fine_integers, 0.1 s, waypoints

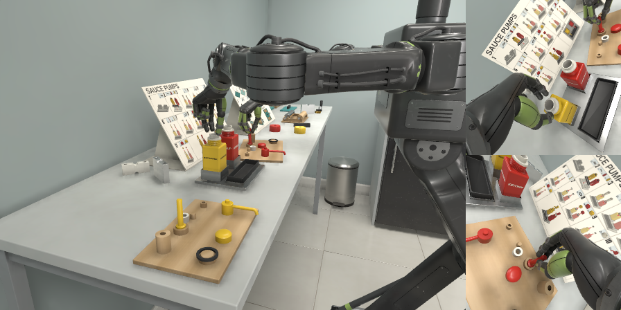R 520 -303 78, 0 0 -100, 77 64 0, 4, tips 15 38 123, 23 56 125, 6 58 124, -10 40 63, -21 39 57. L 543 51 162, 0 0 -100, -76 65 0, 35, tips 15 -22 124, 24 -72 126, 6 -72 126, -10 -41 63, -21 -39 59. Base. Camera 232 896 372, 27 -91 -31, -96 -29 0
52019,-30342,7790,13370,28414,-40,371,1542,3825,12318,2341,5589,12470,578,5804,12443,-963,4050,6314,-2074,3937,5674,54328,5092,16193,-13179,28497,-39,3501,1487,-2184,12440,2393,-7182,12589,619,-7187,12570,-975,-4055,6333,-2106,-3869,5913,0,0,0

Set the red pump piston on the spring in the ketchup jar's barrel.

52020,-30335,7801,13429,28361,1,0,1637,4461,12154,2259,5164,12320,552,5493,12306,-966,4057,6079,-2074,3937,5474,54324,5055,16385,-13382,28426,-11,3547,1477,-2158,12440,2396,-7239,12594,617,-7246,12590,-976,-4053,6479,-2082,-3873,5935,-10,51,1
